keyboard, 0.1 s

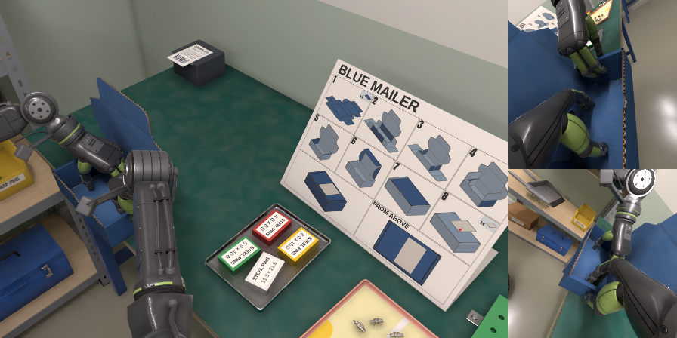R -245 659 559, 0 100 1, -63 -1 77, 13, tips 17 38 122, 24 65 125, 7 67 124, -10 43 56, -22 41 51. L -323 689 665, 1 100 1, -98 1 22, 73, tips 16 -1 124, 23 -90 125, 6 -90 125, -10 -40 64, -22 -40 58. Base. Camera 1506, 0 69 73, 100 0 0

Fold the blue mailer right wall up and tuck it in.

R> a1 f4 w1 k1 x13 thumb 0 -3 2 index 0 2 1 middle 0 1 1 L> x4
